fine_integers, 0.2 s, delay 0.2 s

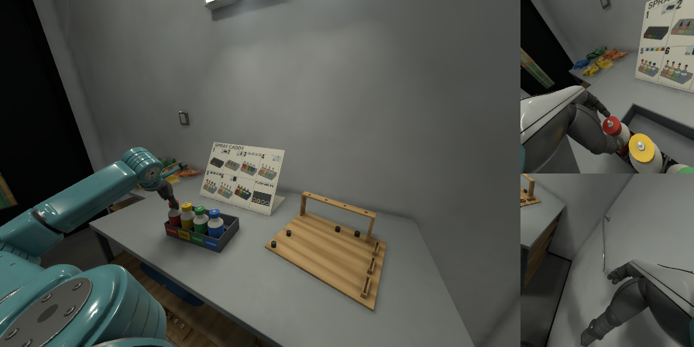R 333 -413 311, 0 0 -100, 100 0 0, 96, tips 15 -12 123, 21 106 124, 4 106 125. L 236 702 133, 30 4 -95, 13 -99 0, 29, tips 15 -17 124, 15 -77 126, 6 -44 73. Base. Head 55 21. Camera 179 77 450, 53 77 -35, 82 -57 0
33256,-41281,31135,22189,22204,-22,9600,1503,-1196,12309,2122,10566,12424,404,10620,12530,23640,70173,13284,-30777,-2044,-4809,2868,1545,-1653,12422,1527,-7669,12578,621,-4373,7340,0,0,0,9653,3620

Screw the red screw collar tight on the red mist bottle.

33281,-41265,31111,22190,22205,-22,9600,1501,-1189,12311,2123,10560,12426,403,10614,12531,22504,70001,16904,-30810,-2047,-4789,2859,1554,-1665,12425,1534,-7728,12576,622,-4371,7393,10,-8,-2,9627,3625
